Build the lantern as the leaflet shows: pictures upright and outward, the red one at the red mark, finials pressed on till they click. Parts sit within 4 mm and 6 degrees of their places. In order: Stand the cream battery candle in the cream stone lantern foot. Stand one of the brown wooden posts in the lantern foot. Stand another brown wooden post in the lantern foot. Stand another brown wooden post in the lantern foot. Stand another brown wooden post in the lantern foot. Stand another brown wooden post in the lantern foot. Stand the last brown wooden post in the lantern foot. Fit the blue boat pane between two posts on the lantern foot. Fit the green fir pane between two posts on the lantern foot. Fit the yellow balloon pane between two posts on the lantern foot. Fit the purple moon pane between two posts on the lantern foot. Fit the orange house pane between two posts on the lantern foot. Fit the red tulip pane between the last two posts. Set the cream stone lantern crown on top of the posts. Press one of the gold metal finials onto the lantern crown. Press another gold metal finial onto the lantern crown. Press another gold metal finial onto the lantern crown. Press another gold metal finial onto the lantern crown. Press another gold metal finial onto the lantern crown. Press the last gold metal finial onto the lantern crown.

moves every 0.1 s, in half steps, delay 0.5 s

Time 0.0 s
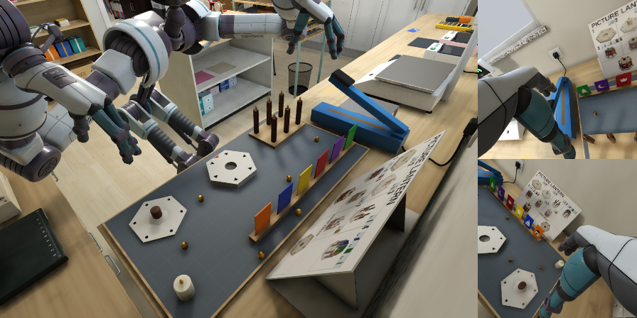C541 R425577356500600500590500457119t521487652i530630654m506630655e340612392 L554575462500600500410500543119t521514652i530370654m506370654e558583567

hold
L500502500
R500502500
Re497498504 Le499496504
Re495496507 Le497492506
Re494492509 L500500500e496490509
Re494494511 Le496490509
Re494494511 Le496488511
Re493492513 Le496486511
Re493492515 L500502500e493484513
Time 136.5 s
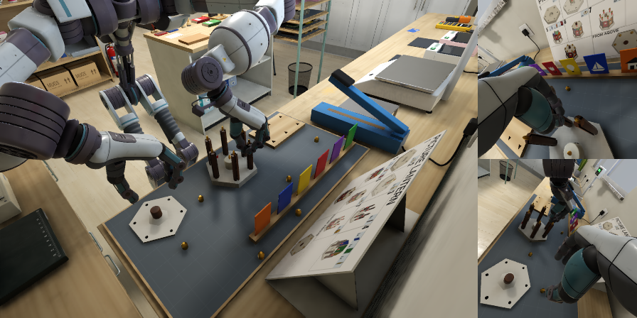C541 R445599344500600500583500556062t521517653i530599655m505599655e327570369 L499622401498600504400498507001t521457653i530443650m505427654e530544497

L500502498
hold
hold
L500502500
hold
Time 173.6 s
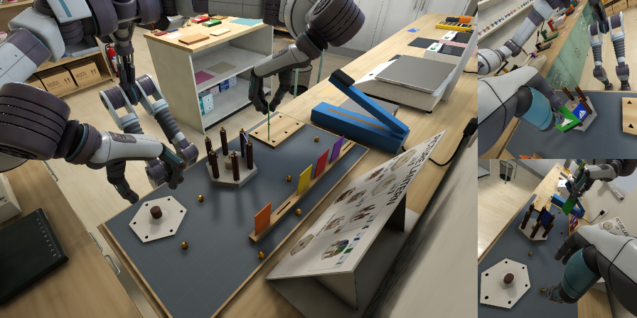C541 R446599344500600500583500556062t521517653i530599655m505599655e328570369 L511588403490600501598510482000t522453653i530435654m506435654e531551501

L463500491500538500500e472460458
L465500489500534500500e469460459
L469506492500530500500e472466464
L477512493502522500500e479482473
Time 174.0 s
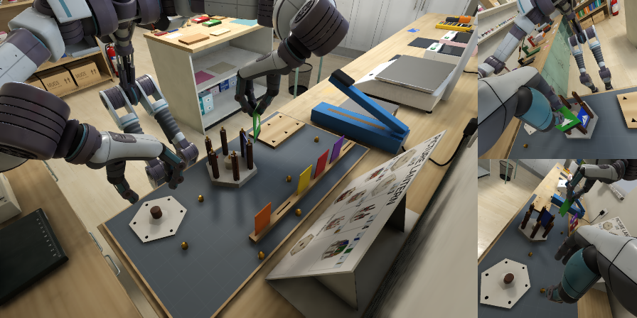C541 R446599344500600500583500556062t521517653i530599655m505599655e328571369 L503588401491599504590510457000t522453653i530435654m506435654e526546491

L487514495500514498500
L496508497
hold
hold
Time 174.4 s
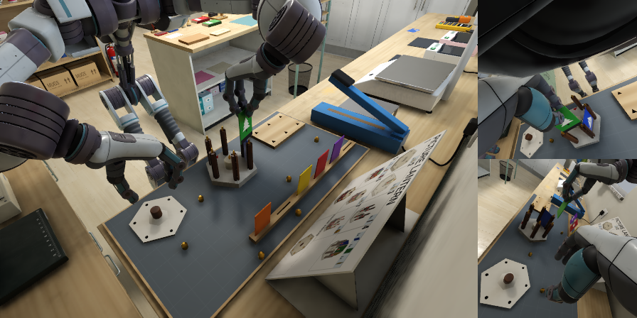C541 R445599344500600500583500557062t521517653i530599655m505599655e328570369 L497588399492599506578510438000t522453653i530435654m506435654e522540485

hold
hold
hold
L500502498502502502500
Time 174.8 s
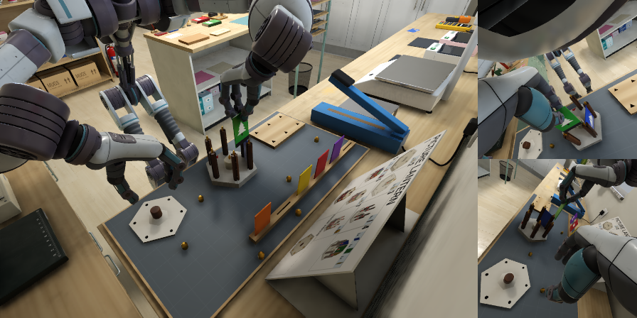C541 R446599344500600500583500556062t521517653i530599655m505599655e328571369 L494590398493600507572510432000t522453653i530435654m506435654e519538482

hold
L498502500500502502500
L498502500
L498504500
L498508500
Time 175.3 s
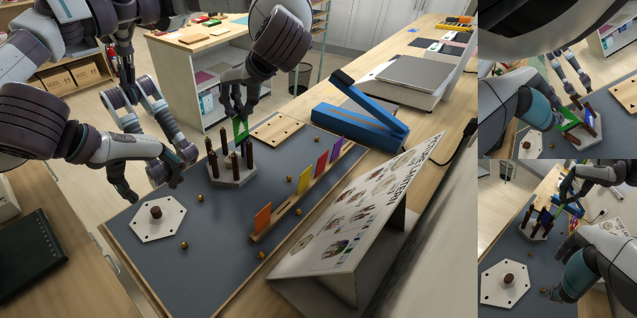C541 R445599344500600500583500556062t521517653i530599655m505599655e328571369 L494590399493600507572510432000t522453653i530435654m506435654e519538482

L500510500
L500510500
L500508500
L500508500
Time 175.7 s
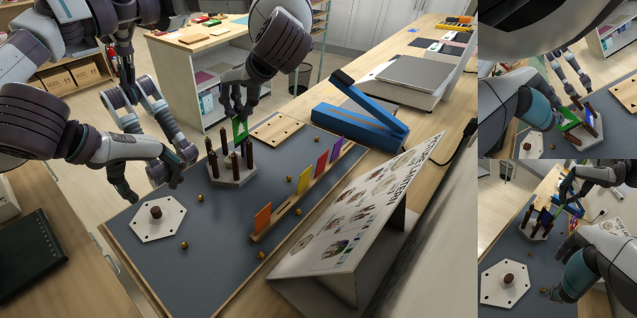C541 R445599344500600500583500556062t521517653i530599655m505599655e328571369 L494591398492599507571511431000t522453653i530435654m506435654e518539481

L500508500
L500508500
L500510500
hold
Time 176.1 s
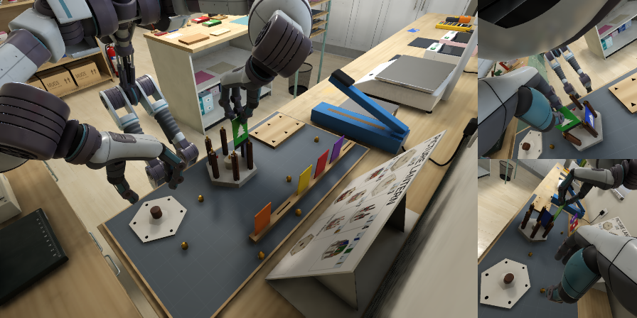C541 R445599344500600500583500556062t521517653i530599655m505599655e328571369 L494592398492599507571511431000t522453653i530435654m506435654e519540481

hold
hold
L500500500
L500502498
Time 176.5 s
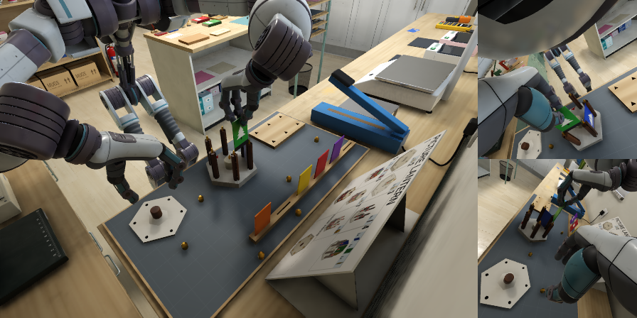C541 R445599344500600500583500556062t521517653i530599655m505599655e328571369 L494594398492599507571511431000t522453653i530435654m506435654e519541481

hold
L500502500
L500504502
hold
L500504500
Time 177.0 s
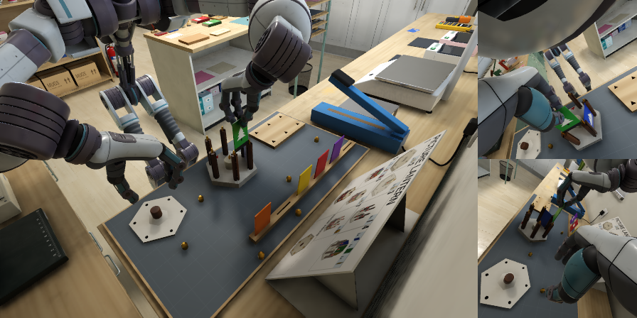C541 R445599344500600500583500556062t521517653i530599655m505599655e328571369 L494595398492599507571511431000t522453653i530435654m506435654e518542481

L500506498
L500508498
L500510498
L500510500
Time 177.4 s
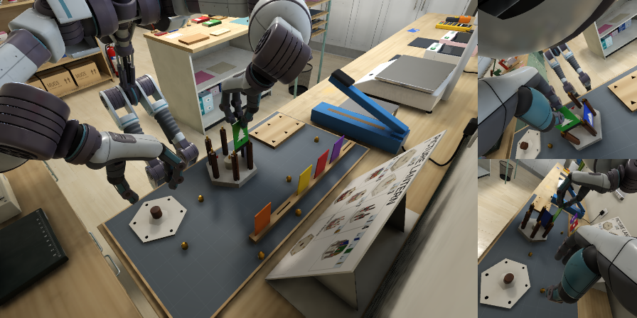C541 R445599344500600500583500556062t521517653i530599655m505599655e328571369 L494596398492599507571511431000t522453653i530435654m506435654e519542481

L500512500
L500512502e500500500
L500512500
L500510500
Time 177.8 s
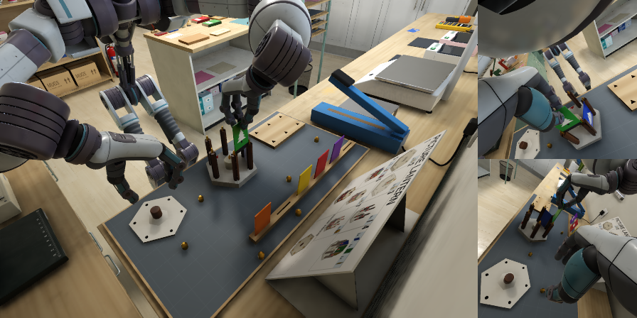C541 R445599344500600500583500556062t521517653i530599655m505599655e328571369 L494597398492599507571511431000t522453653i530435654m506435654e518543481

L500512500
L500512500
L500512500
L500512500
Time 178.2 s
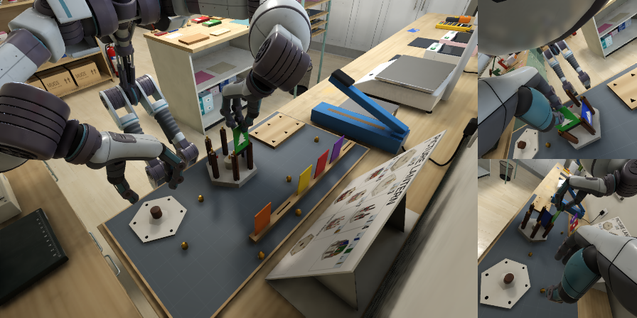C541 R445599344500600500583500556062t521517653i530599655m505599655e327571369 L494599398492599507571511431000t522453653i530435654m506435654e518544481

L500510500
L500512502
L500512502t503481493i499511496
L502512502
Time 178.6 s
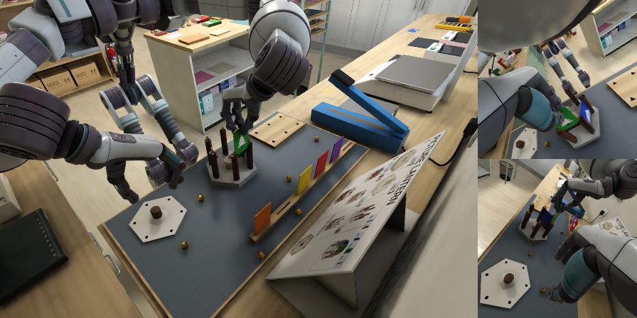C541 R445599344500600500583500556062t521517653i530599655m505599655e327570369 L494601398492599507571511431000t522453653i530435654m506435654e518545481

L502512500
L500512500
L500512498
L500510498
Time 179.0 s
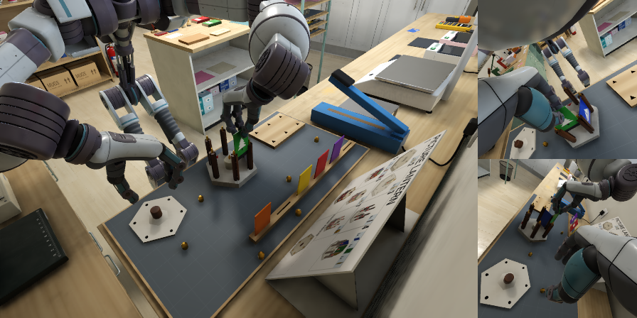C541 R445599344500600500583500556062t521517653i530599655m505599655e327570369 L494604398492599507571511431000t522453653i530435654m506435654e518546481

L500512500e498500498
L498512500e498500498
L498512500e498502498
L498514500e498506498
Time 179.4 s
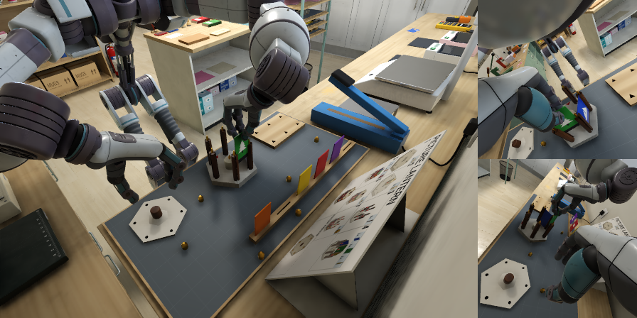C541 R445599344500600500583500556062t521517653i530599655m505599655e327570369 L494607398492599507571511431000t522453653i530434655m506435654e518548481

L500512500
L500512500
L502512500
L502512500
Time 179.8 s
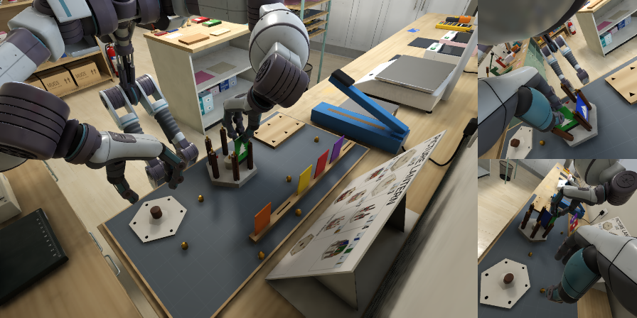C541 R445599344500600500583500556062t521517653i530599655m505599655e327570369 L494609398492599507571511431000t522453653i530435655m506435654e518548481

L502512500
L500512500
L500512500
L498512500
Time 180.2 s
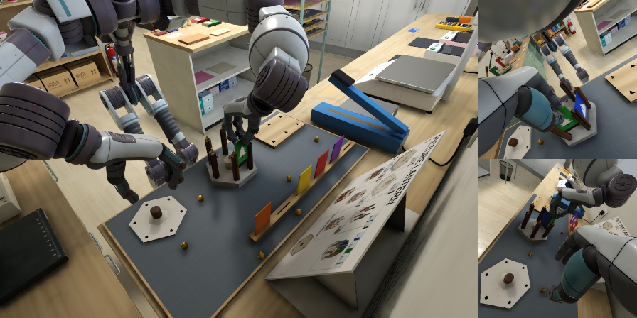C541 R445599344500600500583500556062t521517653i530599655m505599655e327570369 L494611398492599507571511431000t522453653i530435655m506435654e518550481

L500512500
L500512500
L500512500
L500512500
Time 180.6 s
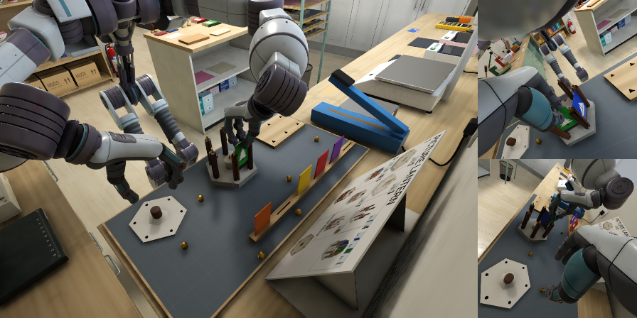C541 R445599344500600500583500556062t521517653i530599655m505599655e327570369 L494614398492599507571511431000t522453653i530435655m506435654e518551481

L500512500
L500512500
L500512500
L500510500
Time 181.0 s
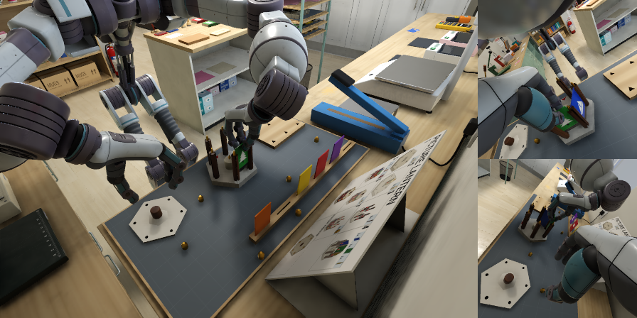C541 R445599344500600500583500556062t521517653i530599655m505599655e327570369 L494616398492599507571511431000t522453653i530435655m506435654e517552481

L500510500
L500512500e498500498
L500512500e498500498
L500510498e498502498
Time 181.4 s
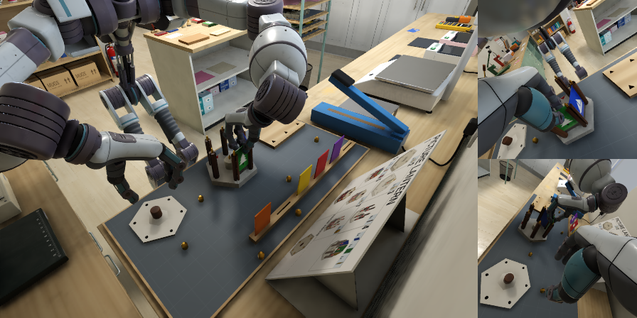C541 R445599344500600500583500556062t521517653i530599655m505599655e327570369 L494618398492599507571511431000t522453653i530435655m506435654e517554480

L500500500
hold
hold
hold
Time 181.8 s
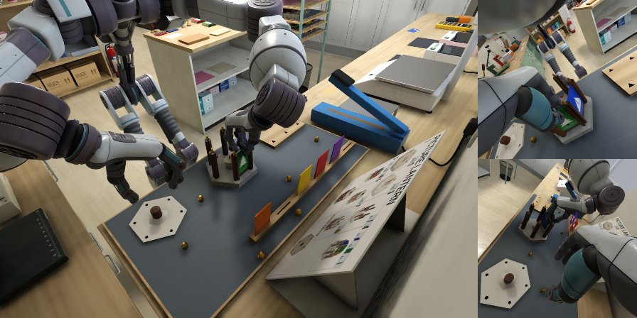C541 R445599344500600500583500556062t521517653i530599655m505599655e327570369 L494621398492599507571511431000t522453653i530435655m506435654e517554480

hold
hold
Lt501488496i500507497m500504498
L500500500500500502500t500498500i500501500m500501500
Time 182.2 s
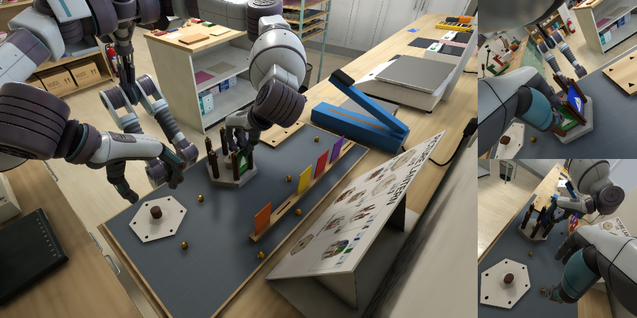C541 R445599344500600500583500556062t521517653i530599655m505599655e327570369 L494621398492599507571511431000t522453653i530435655m506435654e517554480

Lt500501500i500499500m500499500
hold
Lt500500499i500499499m500499499
Lt500501500i500499500
Lt500504500i500496500m500496500
Lt500509500i500490500m500490500
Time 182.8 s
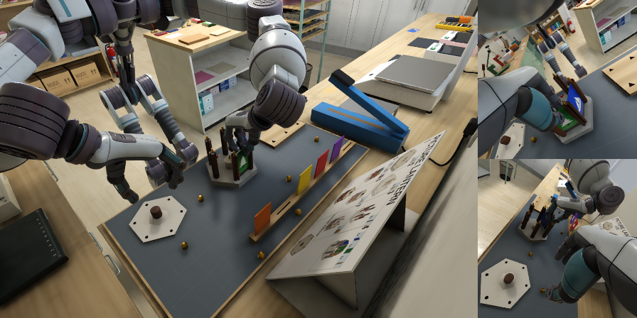C541 R445599344500600500583500556062t521517653i530599655m505599655e327570369 L494621398491599507571511431000t522454653i530433655m506434655e517555480

Lt500511500i500488500m500487500
Li500490500m500490500
Lt500503500i500495500
hold
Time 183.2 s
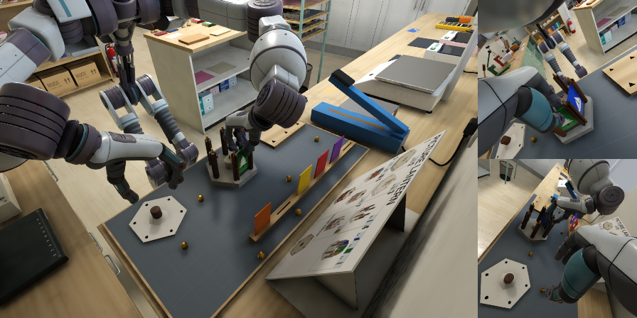C541 R445599344500600500583500556062t521517653i530599655m505599655e327570369 L494621398491599507571511431004t522456653i530431655m506432654e517555480

hold
hold
L500488500
L500474500
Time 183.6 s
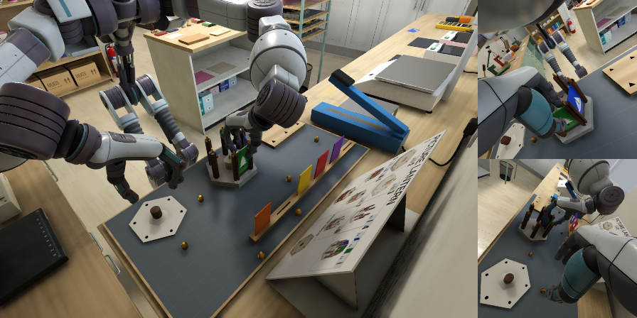C541 R445599344500600500583500556062t521517653i530599655m505599655e327570369 L494621398491599507571511431026t522466653i530420654m506420654e517555480

L500450500
L502436500
L507434505500494500500e510464510
L514446513502488498500
L526466523500476498500
L536486534500468498500
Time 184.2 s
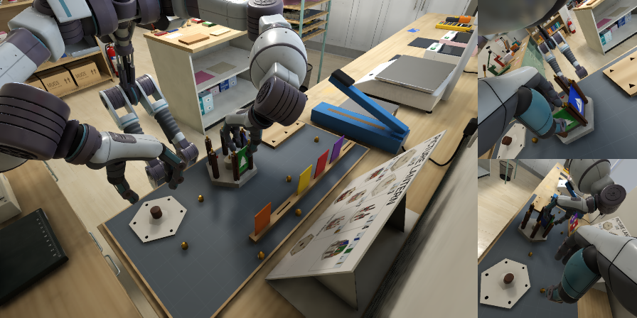C541 R446599344500600500583500556062t521517653i530599655m505599655e327570369 L494617398491599507571511431027t522466653i530419654m506419654e518553481

L545496539500464498500e549498571
L547498542502464500500e547496572
L545498541502462500500
L545496539500462498500
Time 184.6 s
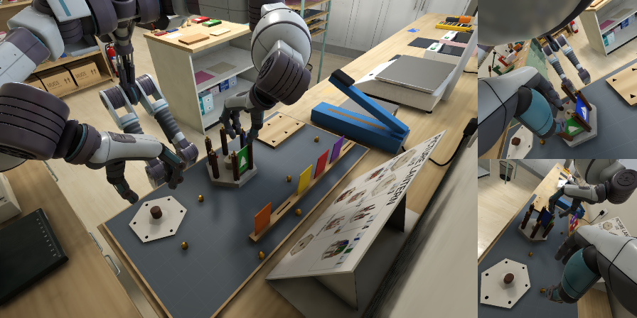C541 R445599344500600500583500556062t521517653i530599655m505599655e327570369 L496605400492599507575511435027t522466653i530419654m506419654e521547485

L546494537500462498500
L545498539500462498500e534498578
L545498539500462498500e531494579
L543496539498462498500e529492579
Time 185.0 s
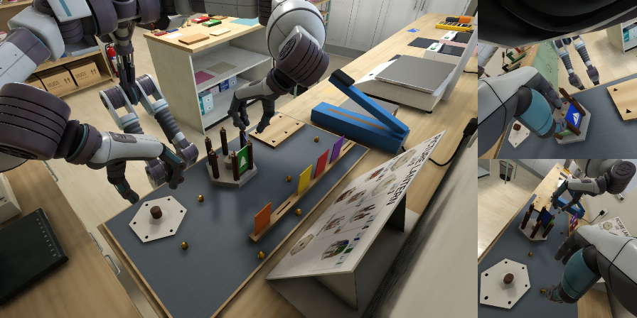C541 R446599344500600500583500557062t521517653i530599655m505599655e327570369 L503604406492600505587510452027t522466653i530419654m506419654e528546495

L543498539500462498500e527498581
L545496539500462498500e523498580
L545498541500462500500e521498580
L545496539498462500500e517494581
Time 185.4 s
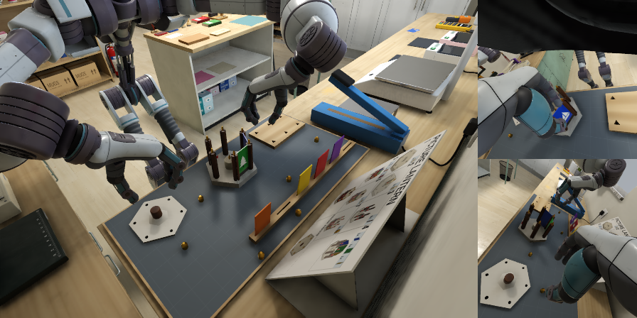C541 R445599344500600500583500556062t521517653i530599655m505599655e327570369 L512604414493600504597508477027t522466653i530419654m506419654e536547510

L543500541500462498500
L541498539500464498500
L541500539500464498500
L543498539500462498500
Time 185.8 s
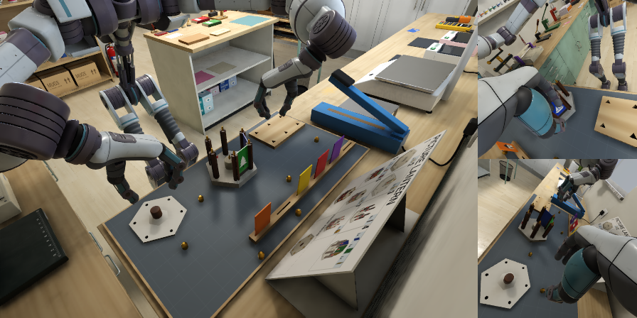C541 R445599344500600500583500556062t521517653i530599655m505599655e327570369 L522603423494600502600506507027t522466653i530419654m506419654e542545530

L543496539498462498500e505488576
L543498539498462498500
L543498539501462496500
L543498539500462498500
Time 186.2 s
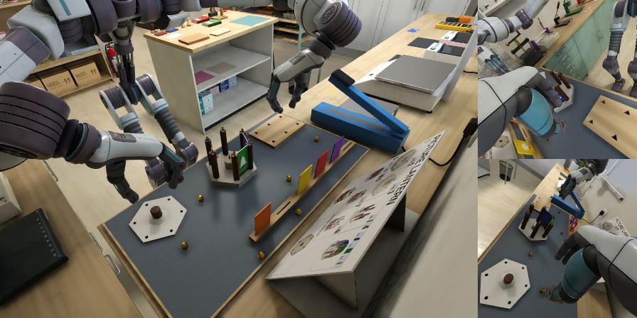C541 R445599344500600500583500556062t521517653i530599655m505599655e327570369 L530602429495600501595505530027t522466653i530419654m506419654e545545542

L543498539500462498500
L543498539498464498500e495490568
L543496539499464496500e494486562
L542496537501466496500e490490559
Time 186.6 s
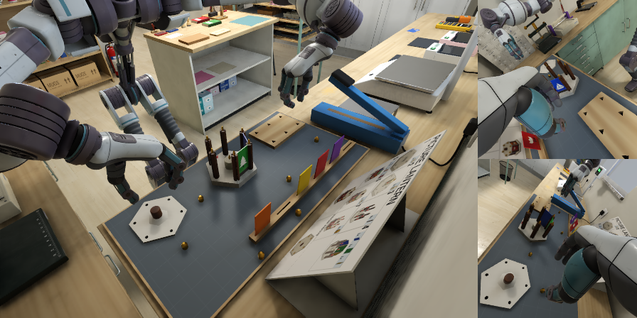C541 R445599344500600500583500556062t521517653i530599655m505599655e327570369 L540602438497600500583503556027t522466653i530419654m506419654e546543560

L533494527500472498500e491492545
L523498519500480500500
hold
L506498501
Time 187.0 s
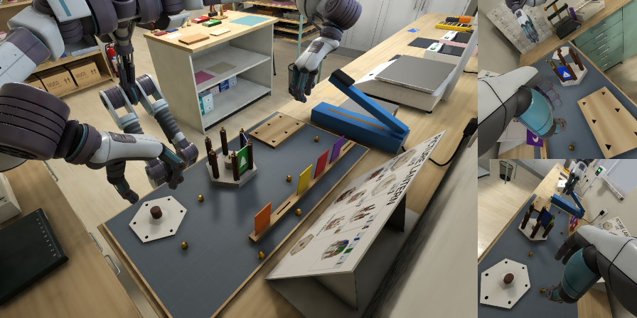C541 R446599344500600500583500556062t521517653i530599655m505599655e327570369 L548602445498600500568501574027t522466653i530419654m506419654e545542570

hold
hold
hold
R511500504500504500500t500505500i500497500m500496500e505510497 Le502510502
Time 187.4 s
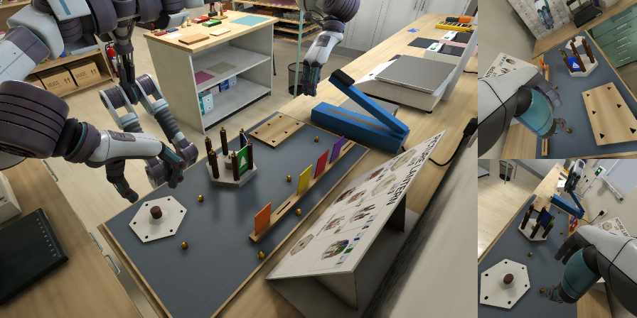C541 R445599344500600500583500556062t521517653i530599655m505599655e327570369 L555602451499600500551500586027t522466653i530419654m506419654e544540580

R527502509500512500500t500509500i500493500m500493500
R548508517500520500500t500511500i500490500m500490500
R567502523498528498500t500511500i500489500m500490500
R575510531499532496500t500510500i500489500m500490500
R579510532499534496500t500503500i500495500m500495500
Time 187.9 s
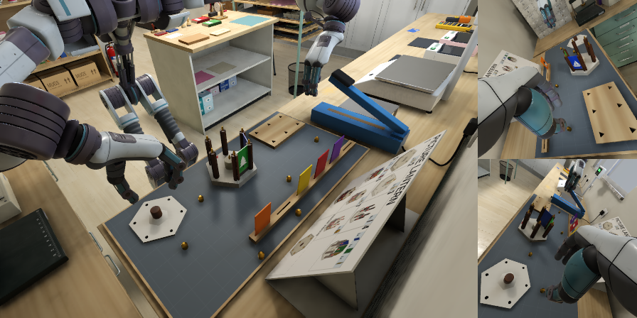C541 R445599344500600500583500556061t521517653i530599655m505599655e328570369 L555601451500600500551500586027t522466653i530419654m506419654e544541580

R580510530501534496500t500503500i500496500m500496500
R580510530498534498500m500499500e537504497
R578510529498534498500t501507498i500495499m500497499
R576508529499534496500t500502500i500499500m500499500
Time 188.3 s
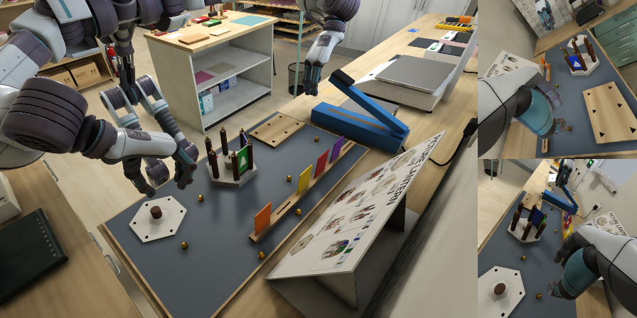C541 R454600347500600500589500546040t521528653i530589655m506588655e331572368 L555601451500600500551500586027t522466653i530419654m506419654e544542580

R576510529499534496500i500501500
R578514527499534496500
R580514530499534496500t500499500
R580516530498534498500
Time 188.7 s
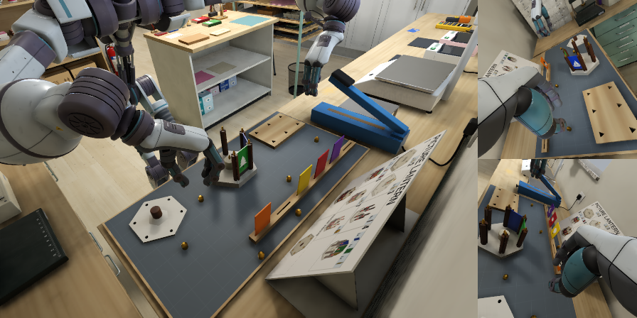C541 R470601352501600500597499524028t521533653i530582655m506582655e338574368 L555601451500600500551500586027t522466653i530419654m506419654e544542580

R578514529496534497500e566508507
R578512527496534497500e570506508
R578510527499534496500e573508510
R579512532499534496500
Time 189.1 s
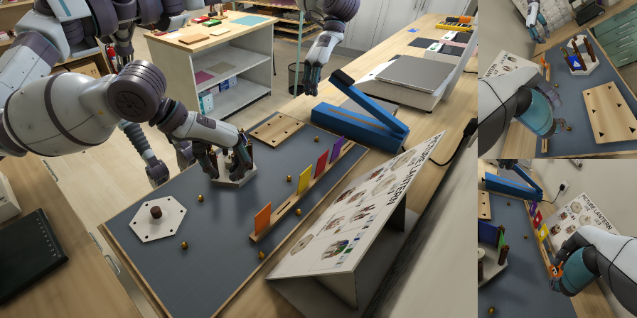C541 R485603358503600499600497500025t521535653i530581654m506581655e348575368 L555601451500600500551500586027t522466653i530419654m506419654e544542580

R579512532498534498500
R579512532496534497500
R580512530496534497500
R579514532496534497500e590506532
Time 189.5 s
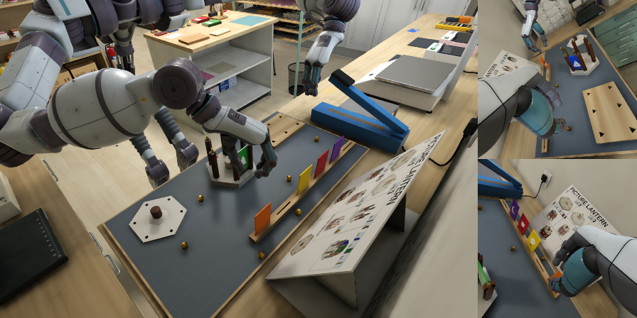C541 R503606364504600498597496474026t521535653i530581654m506581655e366578370 L555601451500600500551500586027t522466653i530419654m506419654e544542580

R577512531498534498500e591502534
R573512531498534498500e588502538
R562526526498528500500e574510537
R547542519498520500500e555516533
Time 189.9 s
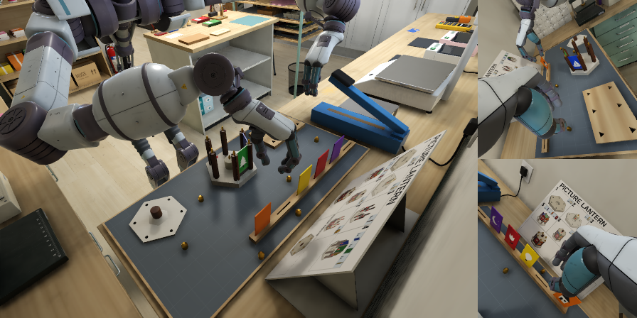C541 R518608370505600497588494453026t521535653i530581654m506581655e383581374 L555601451500600500551500586027t522466653i530419654m506419654e544542580

R525562509498512500500e526526523
R510572502e505532515
R500562500
R498542500 L498500500
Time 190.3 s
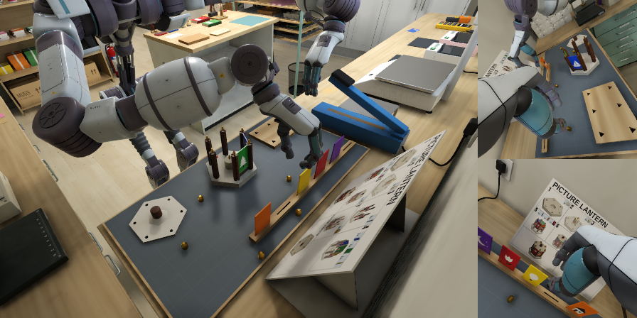C541 R532610375505600496576493436026t521535653i530581654m506581655e396581379 L555601451500600500551500586027t522466653i530419654m506419654e544542580

R500518500
R500508500
hold
hold
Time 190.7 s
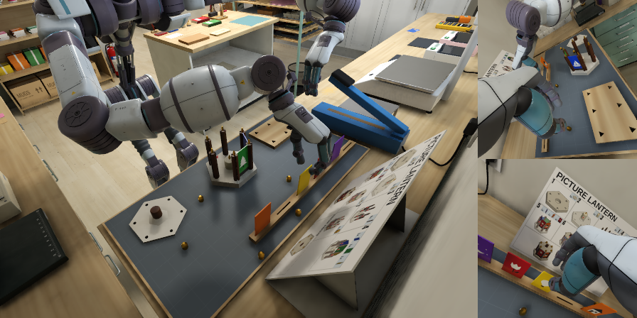C541 R538622378505600494570493429026t521535653i530581654m506581655e403586385 L555601451500600500551500586027t522466653i530419654m506419654e544541580

hold
Rt500503500i500497500m500496500
Rt500505500i500495500m500495500
Rm500495500
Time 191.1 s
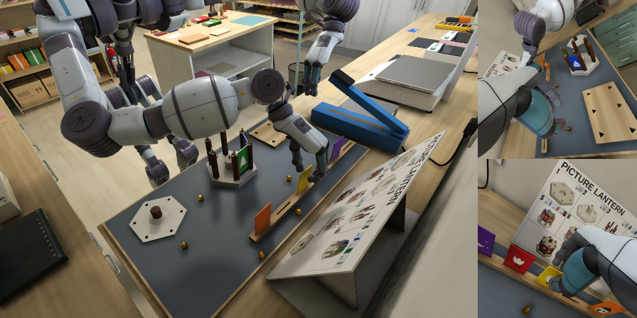C541 R538626378505600494570492429026t521535653i530581654m506581655e402588385 L555601451500600500551500586027t522466653i530419654m506419654e544541580

Rt500504500i500495500m500495500
Rt500504500i500495500m500495500
Rt500504500i500495500m500495500
Rt500504500i500495500m500494500
Rt500504500i500495500m500494500
